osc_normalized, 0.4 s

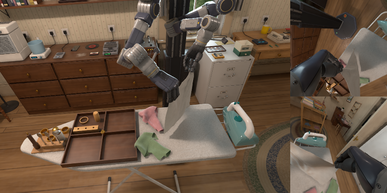R 548 -160 1161, -3 20 -98, 59 80 14, 0, tips 14 44 125, 21 52 126, 4 50 127, -12 47 122, -28 49 109. L 343 -14 1158, 63 -44 -64, 72 1 70, 0, tips 15 -43 125, 23 -50 126, 4 -48 126, -13 -47 122, -28 -49 109. Base. Camera 1123 -302 1649, -77 3 -64, 8 100 -5

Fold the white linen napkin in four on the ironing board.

[0.040, 0.044, -0.155, -0.029, 0.021, -0.001, 1.00, 0.000, 0.000, 0.000, 0.000, 0.000, 0.000, 0.000, 0.000, 0.000, 0.000, 0.000, 0.000, 0.000, 0.000, 0.000, 0.015, 0.023, -0.182, 0.008, 0.024, -0.011, 1.00, 0.000, 0.000, 0.000, 0.000, 0.000, 0.000, 0.000, 0.000, 0.000, 0.000, 0.000, 0.000, 0.000, 0.000, 0.000, 0.000, 0.000, 0.000]
